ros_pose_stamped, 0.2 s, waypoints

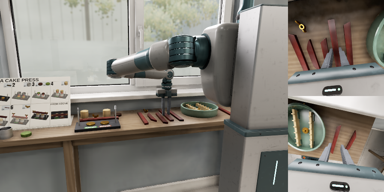R 565 -265 137, 0 0 -100, 14 -99 0, 39. L 523 177 18, 0 0 -100, 10 -100 0, 24. Base. Camera -671 491 401, 97 -14 -21, -14 -99 0
right_pose: {position: {x: 0.5647, y: -0.2647, z: 0.1373}, orientation: {x: 0.997, y: 0.072, z: 0.001, w: 0.000}}
right_gripper: {position: 0.0391}
left_pose: {position: {x: 0.5235, y: 0.1774, z: 0.0185}, orientation: {x: -0.999, y: -0.050, z: -0.001, w: 0.002}}
left_gripper: {position: 0.0240}
base: {forward: 0.0000, left: 0.0000, turn_left: 0.000}

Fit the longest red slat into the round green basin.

right_pose: {position: {x: 0.5655, y: -0.2655, z: 0.1375}, orientation: {x: 0.997, y: 0.072, z: 0.002, w: -0.001}}
left_pose: {position: {x: 0.5236, y: 0.1778, z: 0.0188}, orientation: {x: -0.999, y: -0.053, z: 0.000, w: 0.000}}
left_gripper: {position: 0.0001}
base: {forward: 0.0004, left: 0.0001, turn_left: 0.000}
